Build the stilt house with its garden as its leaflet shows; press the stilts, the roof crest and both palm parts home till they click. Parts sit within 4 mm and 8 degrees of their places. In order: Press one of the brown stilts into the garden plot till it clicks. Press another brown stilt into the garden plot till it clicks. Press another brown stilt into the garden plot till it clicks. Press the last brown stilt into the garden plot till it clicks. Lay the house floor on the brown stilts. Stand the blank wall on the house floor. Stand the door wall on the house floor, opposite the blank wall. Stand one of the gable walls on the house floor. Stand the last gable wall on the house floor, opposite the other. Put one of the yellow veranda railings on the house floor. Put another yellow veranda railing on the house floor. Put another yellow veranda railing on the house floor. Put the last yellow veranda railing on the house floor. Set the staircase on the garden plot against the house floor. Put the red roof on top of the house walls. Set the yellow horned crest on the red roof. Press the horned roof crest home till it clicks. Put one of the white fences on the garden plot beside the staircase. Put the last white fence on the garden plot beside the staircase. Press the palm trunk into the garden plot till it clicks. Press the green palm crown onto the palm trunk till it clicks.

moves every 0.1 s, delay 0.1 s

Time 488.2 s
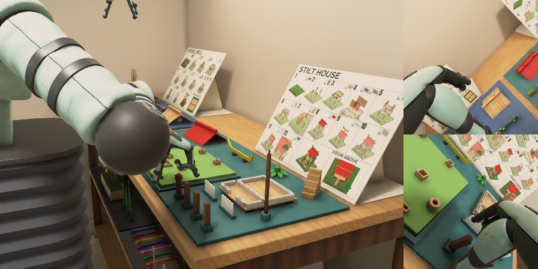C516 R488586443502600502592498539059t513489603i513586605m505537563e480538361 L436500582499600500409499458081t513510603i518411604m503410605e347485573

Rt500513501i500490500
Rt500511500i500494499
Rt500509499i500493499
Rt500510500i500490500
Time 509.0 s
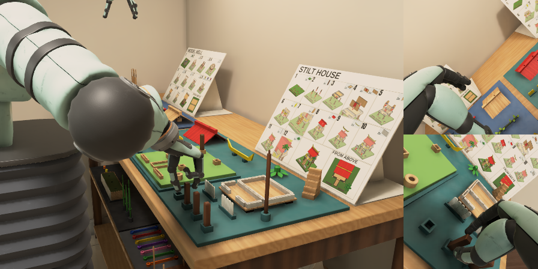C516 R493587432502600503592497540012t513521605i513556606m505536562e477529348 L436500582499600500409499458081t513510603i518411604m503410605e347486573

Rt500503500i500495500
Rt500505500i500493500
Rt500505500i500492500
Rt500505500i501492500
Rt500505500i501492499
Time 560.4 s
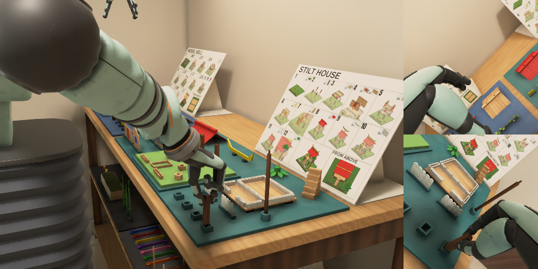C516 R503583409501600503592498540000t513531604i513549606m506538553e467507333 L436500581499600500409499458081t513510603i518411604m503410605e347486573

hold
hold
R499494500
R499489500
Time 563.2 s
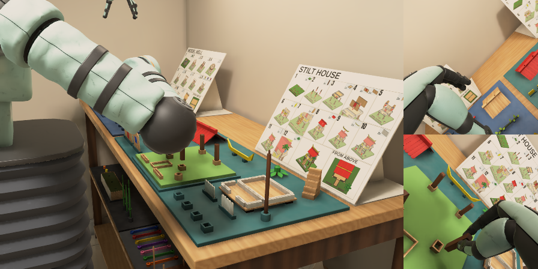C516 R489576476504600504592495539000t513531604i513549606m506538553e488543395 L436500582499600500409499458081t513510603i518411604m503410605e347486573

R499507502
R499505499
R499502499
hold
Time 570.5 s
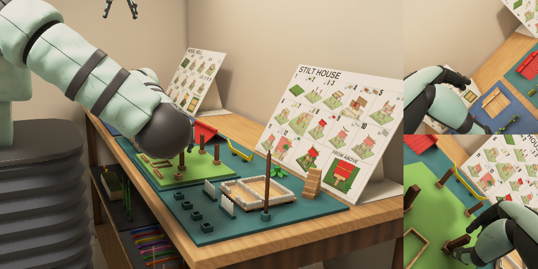C516 R488583478505600505592493538016t513519605i513560605m505536562e486545395 L436500582499600500409499458081t513510603i518411604m503410605e347486573

R500489498i500499500
R500485498
R501483498
R504485496
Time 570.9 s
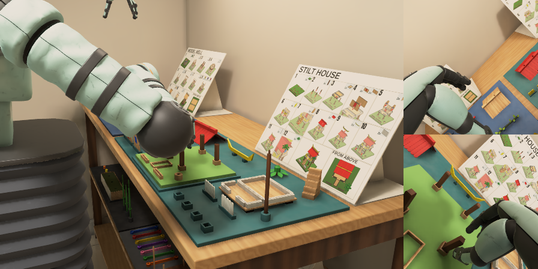C516 R488579477505600505592493538016t513519605i513560605m505536562e487545395 L436500582499600500409499458081t513510603i518411604m503410605e347486573

R507489492
R511493488499500501500
R515497485t500498500i500502500e506489485
R520499482t500497500
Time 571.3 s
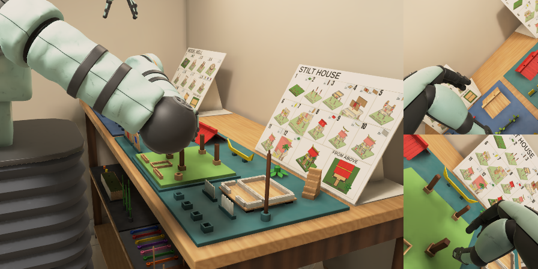C516 R492574474505600504592494538016t513519605i513560605m505536562e488542393 L436500582499600500409499458081t513510603i518411604m503410605e347486573

R523500478t500498500
R525499476499500501500t500494500i500506500
R527499475t500498500i500502500
R527500475t500493500i500506500
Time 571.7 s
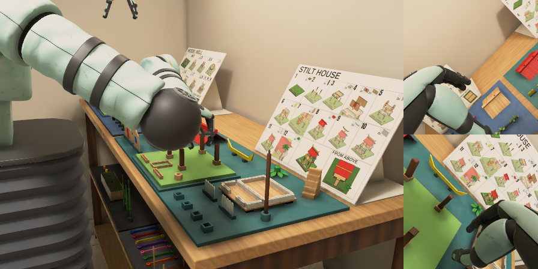C516 R503574464503600503592496538022t513515605i513564606m505537562e490536379 L436500582500600500409499458081t513510603i518411604m503410605e347486573

R526500476500500500500t500498500i500501500
R525500477t500493500i500506500
R523499479500500501500t500498500i500502500
R520499481t500494500i500506500
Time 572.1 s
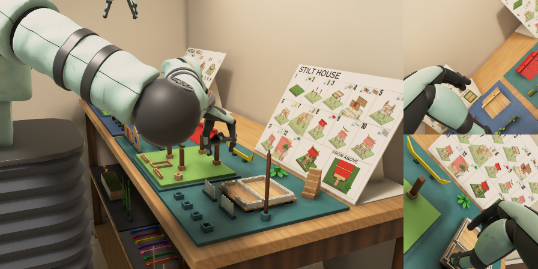C516 R515575454503600503592496538030t513510605i513569606m505537562e489531369 L436500582500600500409499458081t513510603i518411604m503410605e347486573

R517500483t500498500i500502500
R514500486t500493500i500507500
R512499489t500496500i500503500
R509498491t500492500i500508500
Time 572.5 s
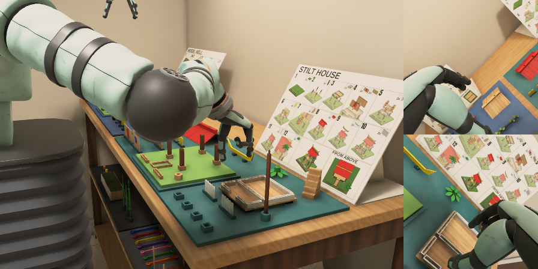C516 R522575448502600503592497538038t512505605i513574606m505537562e488528364 L436500582499600500409499458081t513510603i518411604m503410605e347486573

R506498494t500489499i500511499
R503499496499500500500t500487498i500512498
R501499498i500508498
hold
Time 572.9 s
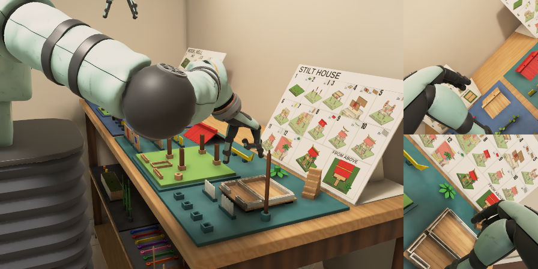C516 R524575446502600502592498538056t512492604i513587604m505537562e488527363 L436500582499600500409499458081t513510603i518411604m503410605e347486573

hold
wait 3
Ri501500500m500500504
Ri503500500m499505521
Ri504500501m499526538
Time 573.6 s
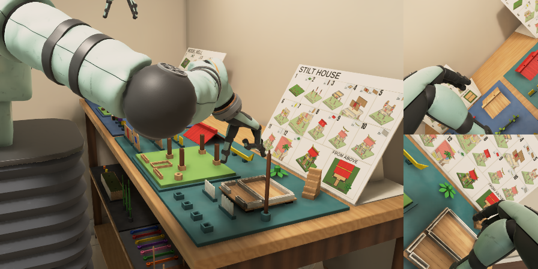C516 R525575446502600502592498538060t512489603i513589604m505536565e488527363 L436500582499600500409499458081t513510603i518411604m503410605e347486573

Ri504500500m497548535
Rm497544520
Ri501500500m501529504
Rm502512500
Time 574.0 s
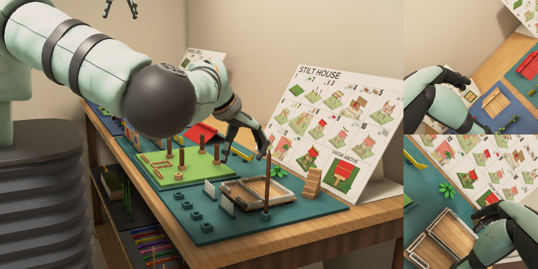C516 R525575446502600502592498538080t512489603i518589604m502582606e488527363 L436500582499600500409499458081t513510603i518411604m503410605e347486573

hold
hold
Rm500501500
R500500498t500509502i500492502m500496500
R501504497
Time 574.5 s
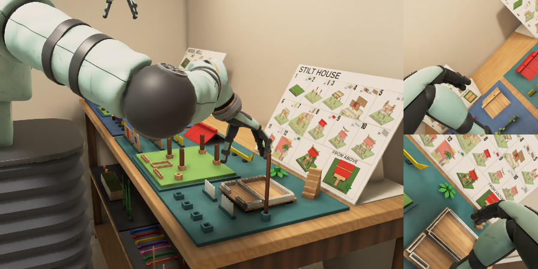C516 R525575446502600502592498538080t512489603i518589604m504589605e488527363 L436500582499600500409499458081t513510603i518411604m503410605e347486573

R503509496t500511501i500489501m500492500
R505512496t500512500i500489500m500488500e499502499
R506513495t500510500i500490500m500488500
R505514495t500511500i500490500m500488500
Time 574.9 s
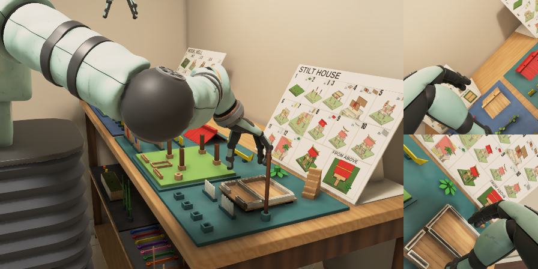C516 R527580444502600502592498538059t512504605i518574606m504578605e487528363 L436500582499600500409499458081t513510603i518411604m503410605e347486573

R503515496t500512500i500490500m500488500
R502515498t500512500i500490500m500488500
R501514498t500509500i500494500m500489500
R499513498t500503500i500494500m500495500
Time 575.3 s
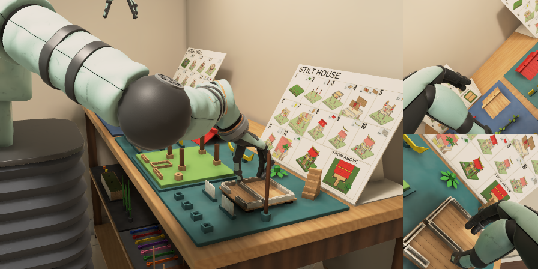C516 R528586443502600502592498538035t512516605i518563606m504565605e486531363 L436500582499600500409499458081t513510603i518411604m503410605e347486573

R499512499m500499500
R499509500t501505499i500494499m500498499
R499505499t500502500i500499500m500498500
R499501499t500501500i500501500
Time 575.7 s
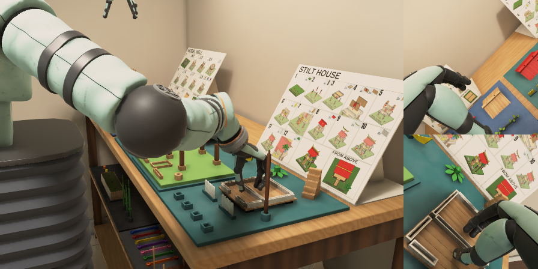C516 R528592443502600502592498538023t513521604i518556605m504559605e485534364 L436500582499600500409499458081t513510603i518411604m503410605e347486573

hold
hold
R500500500501499500500t500501500i500499500m500499500
R501502500t500503500i500497500m500497500
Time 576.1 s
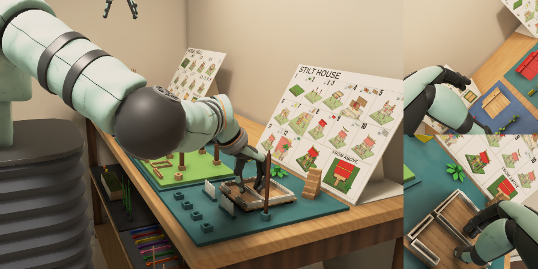C516 R528593443502600502592498539023t513521605i518558606m504558605e485534364 L436500582499600500409499458081t513510603i518411604m503410605e347486573

Rt500504499i500496499m500498499
Rt500502500i500498500m500498500
Rt500504499i500497499m500499499
Rt500507498i500495499m500497499
Rt500501500i500498500m500498500
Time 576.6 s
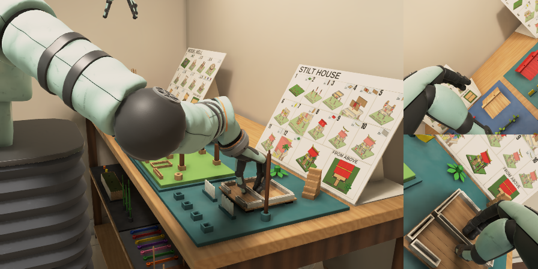C516 R528594443502600503592497539015t513526604i518553605m504554605e485534364 L436500582499600500409499458081t513510603i518411604m503410605e347486573

Rt500501501i500497501m500497501
Rt500500501i500497501m500497501
Rt500503500i500495500m500495500
Rt500504500i500494500m500495500
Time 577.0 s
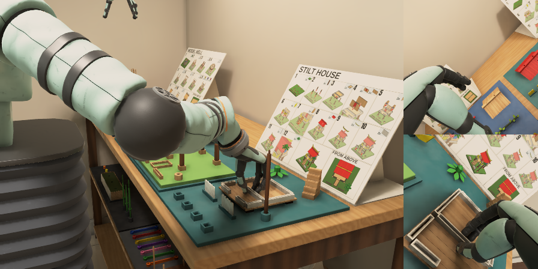C516 R528594443502600503592497539009t513528604i518549606m504551605e485534364 L436500582499600500409499458081t513510603i518411604m503410605e347486573

Rt500504500i500494500m500495500
Rt500500501i500499499m500495500
Rt500503499i500495498m500499499
Rt501509497i499493497m500499498
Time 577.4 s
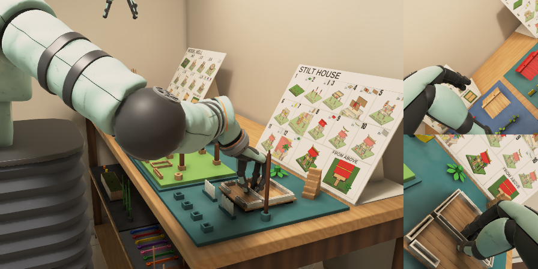C516 R529593443502600503592497539005t513529605i518546606m504546606e485534364 L436500582499600500409499458081t513510603i518411604m503410605e347486573

Rt501514495i499490497m500497498
Rt501514494i499490496
Rt501514495i499489496m500496499
Rm500496498
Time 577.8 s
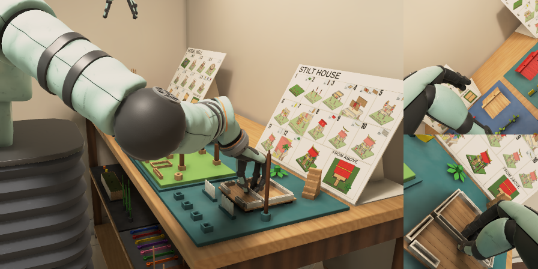C516 R528594443502600503592497539002t513530604i517545606m504546605e485534364 L436500582499600500409499458081t513510603i518411604m503410605e347486573

hold
Ri500490496
hold
R499498499
R499497500
R500496500
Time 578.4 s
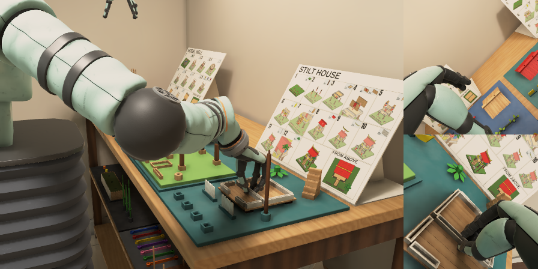C516 R528593443502600503592497539002t512530604i518545606m504546605e485534364 L436500582499600500409499458081t513510603i518411604m503410605e347486573

R500495500
R499494499
R499494499
hold
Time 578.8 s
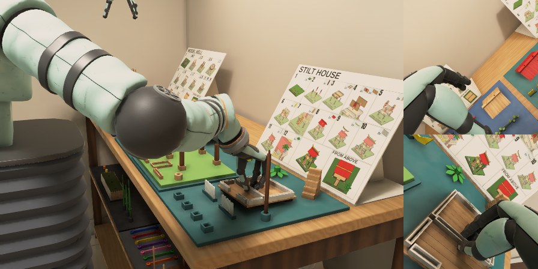C516 R529592443502600503592497539002t512530604i518545606m504546605e485534364 L436500582499600500409499458081t513510603i518411604m503410605e347486573

hold
hold
R499494500
R499489500
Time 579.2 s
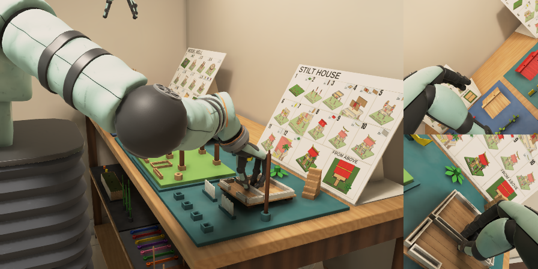C516 R528591444502600503592497539002t512530604i518545606m504546605e485533364 L436500582499600500409499458081t513510603i518411604m503410605e347486573

R499485500
R498482501
R498478502
R498476502
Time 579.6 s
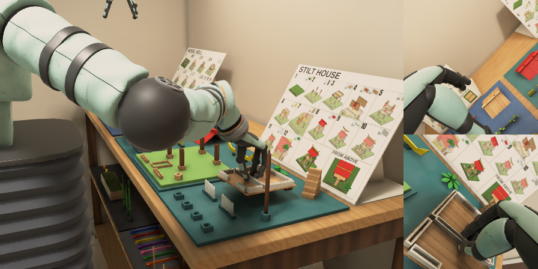C516 R528583444502600503592497539002t512530604i518545606m504546605e487530363 L436500582499600500409499458081t513510603i518411604m503410605e347486573

R497477503
R496479505t503514495m500497499
R494481507
R492484510
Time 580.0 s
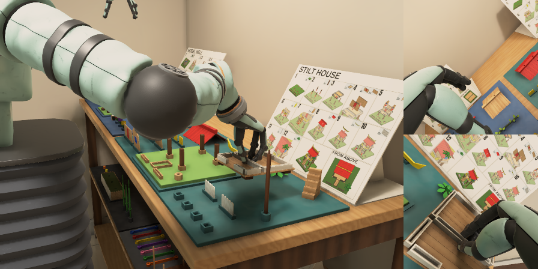C516 R527576446502600503592497539002t512530604i518545606m504546605e488527364 L436500582499600500409499458081t513510603i518411604m503410605e347486573

R490488512
R488491514
R485495517
R484497519e505504518
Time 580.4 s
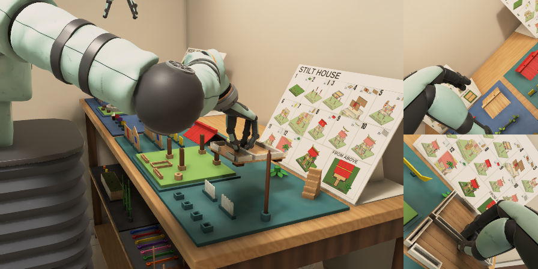C516 R521571454502600503592497539002t513530604i518545606m504546605e491528370 L436500582499600500409499458081t513510603i518411604m503410605e347486573

R483498520500500499500
R483498521501501499500
R482498521
R482498521
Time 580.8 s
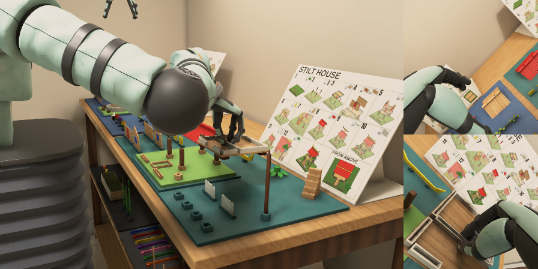C516 R515571462503600503592496538002t513530604i518545606m504546605e492530376 L436500582499600500409499458081t513510603i518411604m503410605e347486573

R482498521501501499500
R482498521
R482498521501501499500
R482498520
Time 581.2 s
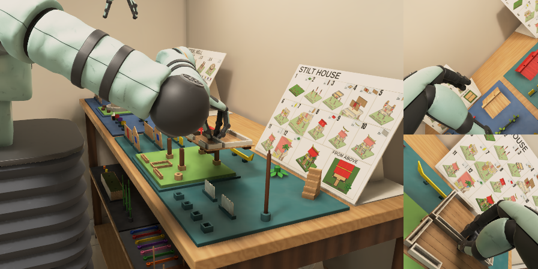C516 R508571472504600504593495537002t513530604i518545606m504546605e493533387 L436500582499600500409499458081t513510603i518411604m503410605e347486573

R482499520501501500500e499504525
R482499520501501500500
R483498519501501499500
R484497518
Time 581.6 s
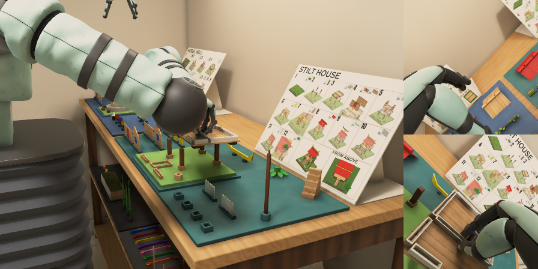C516 R500571482504600505593494535002t513530604i518545606m504546605e492536397 L436500582499600500409499458081t513510603i518411604m503410605e347486573

R486498516
R487499514
R489499512501501500500
R491500510
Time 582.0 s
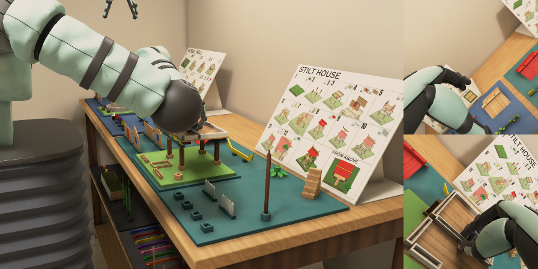C516 R494571490505600506594494534002t513530604i518545606m504546605e490538408 L436500582499600500409499458081t513510603i518411604m503410605e347486573

R493503507
R496505503
R497505501
R499504500
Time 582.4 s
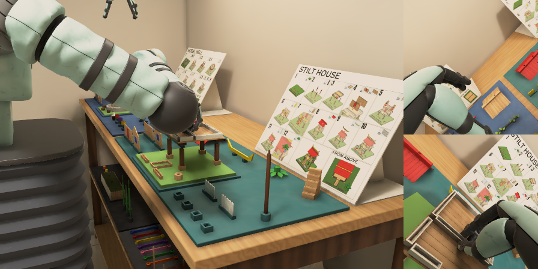C516 R492573492505600506594493534002t513530604i518545606m504546605e489539411 L436500582499600500409499458081t513510603i518411604m503410605e347486573

hold
hold
hold
R499499498500500498500
R498500498500500496500
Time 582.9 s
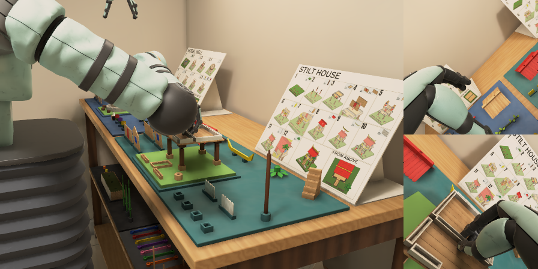C516 R492574493505600506594493534002t513530604i518545606m504546605e488540411 L436500582499600500409499458081t513510603i518411604m503410605e347486573

R499500498
R499500498
R499501499
R500501499
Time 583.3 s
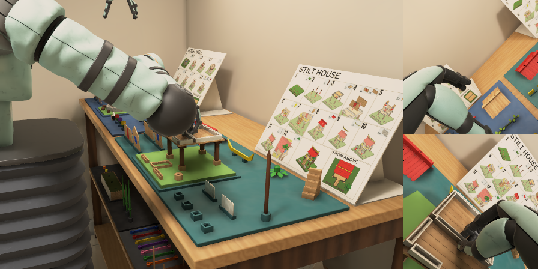C516 R492575492508599506593490534002t513530604i518545606m504546605e488541411 L436500582499600500409499458081t513510603i518411604m503410605e347486573

R500501499
R499501498
R499501498
R500501498
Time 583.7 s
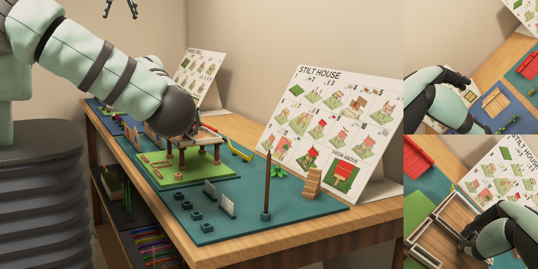C516 R492576492508599506593490534002t513530604i518545606m504546605e488541410 L436500582499600500409499458081t513510603i518411604m503410605e347486573

R500501499
R499501499
R499500499e502498502
hold
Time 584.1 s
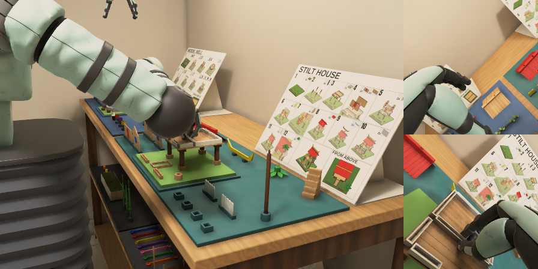C516 R492577492508599506594490534002t513530604i518545606m504546605e488541411 L436500582499600500409499458081t513510603i518411604m503410605e347486573

R500499499
hold
hold
Rt502511496i499493497 L501502497
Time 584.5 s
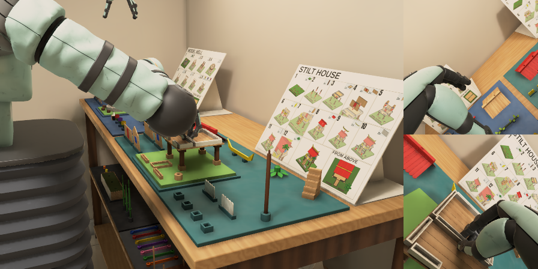C516 R492578492508599506593490534002t513530604i518545606m504546605e488541411 L436500582499600500409499458081t513510603i518411604m503410605e347486573

Rt501504499i500498499m500499499 L503508495
Rt500499500i500501500m500501500 L505513493t500493502i500504501m500503500
R500498498t500498500i500501500m500501500 L506518492t500498501i500502501m500502500
R500495498t500498500i500501500m500502500 L508524490t500494501i500503501m500503500
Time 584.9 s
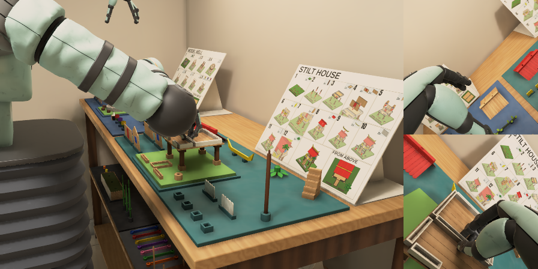C516 R492577492508599506593490534005t513529604i518546606m503548605e488541411 L438504580499600500409499458081t513508604i518413605m503412605e347486573

R499490499t500498500i500502500m500503500 L509528488t500481503i500512503m500508501
R499483499t500495500i500507500m500506500 L510529488t500496500i500505500m500505500
R499478497t500492500i500511500m500509500 L510531487t500500499i500501499m500504500
R500476493t500495500m500507500 L510532487i500501498m500504499
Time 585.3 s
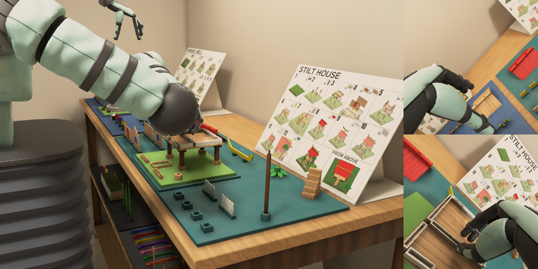C516 R492572492508599506593490534013t512525604i518551606m503552605e488540411 L442518576499600500409499458066t513498606i518421607m504418606e347486573

R502477489 L511532487t500500499i500503498m500504500
R504480484 L512531488t500498499i500504498m500505500
R505483479500498500500t500499500i500501499m500501500e508491483 L511531488t500496499i500505499m500505500
R506485473499495500500t500498500m500501500 L511531488m500505500
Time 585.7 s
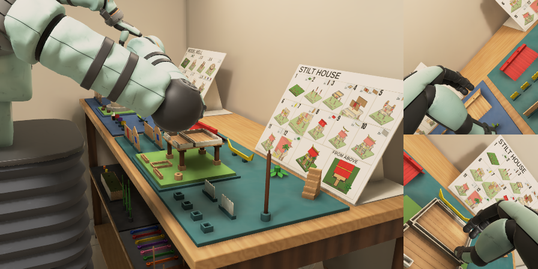C516 R493564487508599506593490535024t512521604i518558606m503558605e490538408 L448533571499600500409499458062t513499605i518425605m504423605e352478573

R508485469499493501500i500502500m500502500 L511531488t500495500i500505500m500505500
R509485467499490501500t500497500m500502500 L511532487t500495500i500505500m500505500
R508485466499487501500i500503500m500503500 L510533487t500492500i500505500m500505500
R507486466499485501500t500497500 L510533488500501499500t500495500i500505500m500505500
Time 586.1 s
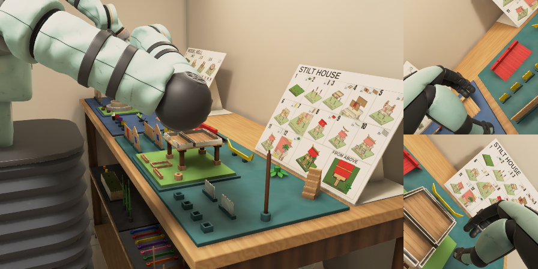C516 R496557474507600506588491547028t512519604i518560606m503560605e494533394 L452548566499600500409499458050t513493604i518431605m504430605e368461567

R507485467498484501500i500502500m500502500 L510533489t500494500i500505500m500505500
R507485467498483501500t500498500i500502500m500502500 L509533490i500505500m500505500
R508486467498482502500t501498500i500502500m500502500 L508533491t500496500i500505500m500505500
R509486467499482502500t501497500i500502500m500502500 L507532493t500496500i500505500m500505500
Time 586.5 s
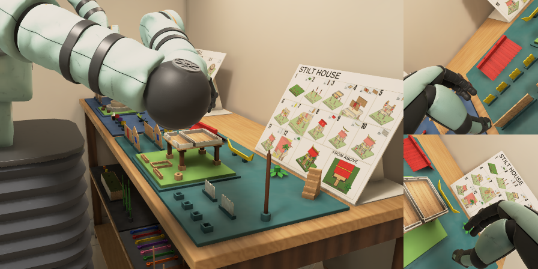C516 R500551457503600505571494570034t512516604i518563605m503563605e492525368 L457565561499600500409499458036t513486604i518438605m504436605e387466568

R508486468499483501500i500502500m500502500 L505530495t500496500m500505500e530515498
R507487471499483501500t500497500i500502500m500502500 L502523497t500496500
R506489476499485501500i500502500 L500510499i500503500m500501500
R503493486499491501500 Lt501486497i500509498m500504499
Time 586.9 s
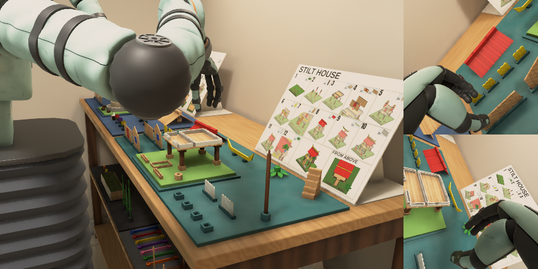C516 R504545444501600504551496586039t513513604i518565605m503565606e485517353 L459575559499600500409499458028t513482605i517442605m504441605e396471567

Lt500498500i500499500m500501500
R499498500
Lm500498500
Lm500499500
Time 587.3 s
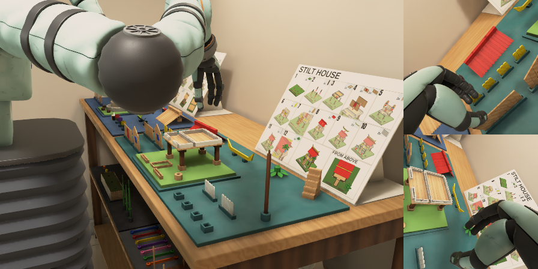C516 R504545443500600504549497587040t513513604i518566605m503565606e485516352 L459575560500600500409500458024t513479604i518442605m504442605e396471567

hold
L499498499e503498498
L498497499
hold
